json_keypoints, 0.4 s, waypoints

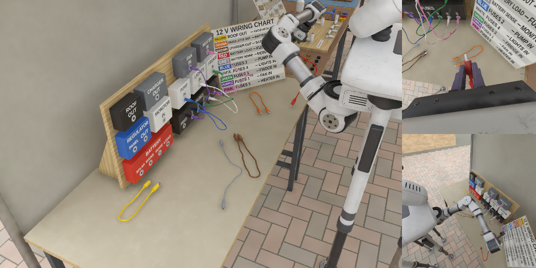R 575 -435 298, 51 17 -84, 32 -95 0, 16. Base. Camera 145 1166 1051, 39 -69 -61, -88 -46 -4
{"arm": {"points": [513.8, -455.6, 399.1, 569.7, -417.9, 298.2, 581.1, -451.7, 298.2]}, "base": [0.0, 0.0, 0.000]}

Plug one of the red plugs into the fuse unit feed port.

{"arm": {"points": [511.3, -421.1, 434.6, 580.7, -406.1, 337.3, 582.0, -426.2, 337.2]}}
